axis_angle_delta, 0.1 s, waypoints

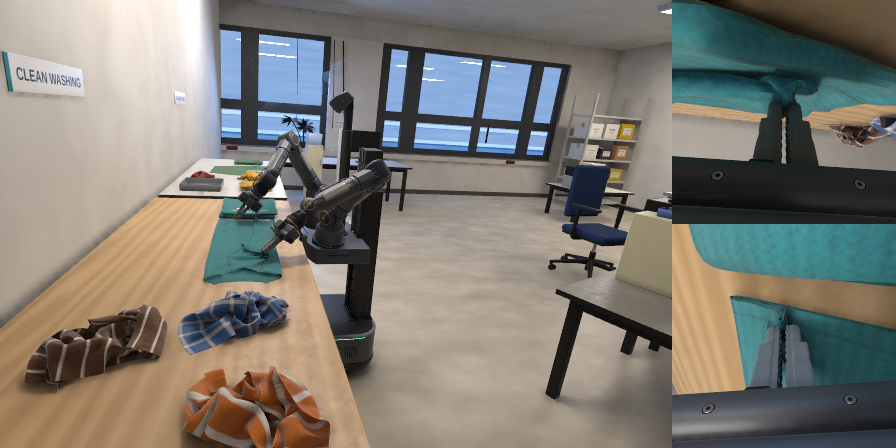R 493 77 830, 61 0 -79, -79 1 -61, 3. L 378 570 847, 73 36 -59, -44 90 0, 3. Base. Camera 423 1840 1318, -22 -94 -28, -98 21 7

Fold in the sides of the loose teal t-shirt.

right position: 0.0 0.0 0.0; rotation: -0.56 0.83 0.00 0.6; gripper: 0.6
left position: -1.2 -0.1 0.0; rotation: -0.24 0.25 -0.94 0.4; gripper: 0.0
base: 0.0 0.1 0.0
